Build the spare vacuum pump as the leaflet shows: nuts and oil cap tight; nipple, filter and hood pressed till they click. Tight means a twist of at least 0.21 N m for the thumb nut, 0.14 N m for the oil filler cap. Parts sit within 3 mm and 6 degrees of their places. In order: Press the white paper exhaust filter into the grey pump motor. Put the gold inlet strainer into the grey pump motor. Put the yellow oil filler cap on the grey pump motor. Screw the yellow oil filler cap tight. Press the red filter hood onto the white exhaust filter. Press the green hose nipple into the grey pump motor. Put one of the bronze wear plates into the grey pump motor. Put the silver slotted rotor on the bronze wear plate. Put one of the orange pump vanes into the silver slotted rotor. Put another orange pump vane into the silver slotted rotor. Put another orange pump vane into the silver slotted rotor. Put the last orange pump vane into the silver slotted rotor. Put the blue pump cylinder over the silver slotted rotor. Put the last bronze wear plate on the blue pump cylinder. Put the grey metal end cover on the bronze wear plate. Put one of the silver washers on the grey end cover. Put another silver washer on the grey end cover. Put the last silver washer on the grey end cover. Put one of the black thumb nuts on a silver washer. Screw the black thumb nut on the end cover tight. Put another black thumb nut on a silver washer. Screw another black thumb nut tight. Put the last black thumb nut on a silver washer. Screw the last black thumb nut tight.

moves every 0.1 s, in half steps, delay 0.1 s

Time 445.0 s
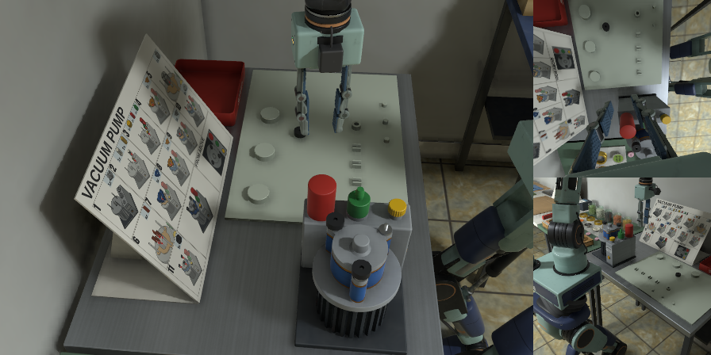C546 R517655427500600499599500515041e596553408

R496516563501466498500
R494522559501466498500
R492530554502466501500
R494534553502466501500
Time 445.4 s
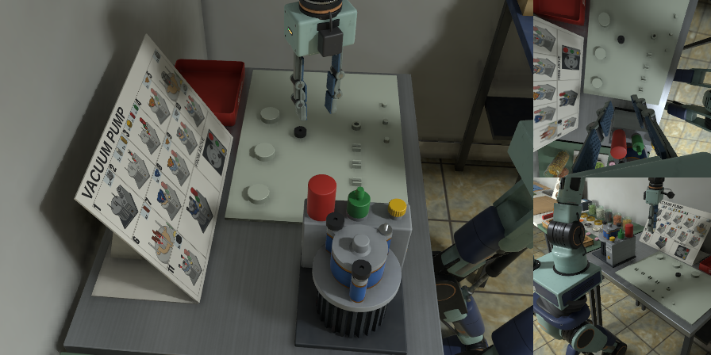C546 R516659440500600499592500540041e590555411

R496534553500466500500
R496534553500466500503
R496534553502466501500
R498536551502466501500
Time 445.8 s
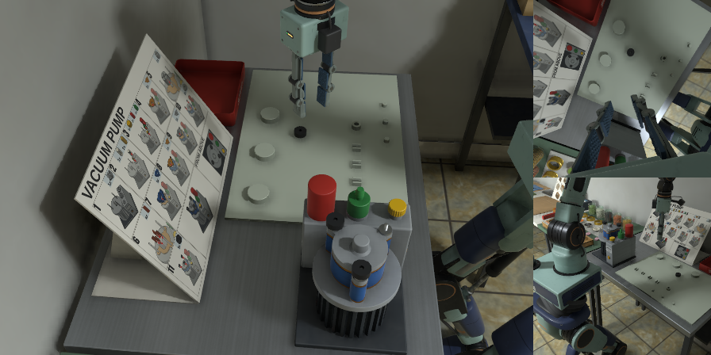C546 R515666450501600499580500560041e585557415

R496536553500466500496
R495536551499468502500
R495538551500468503500
R496538550502466501500
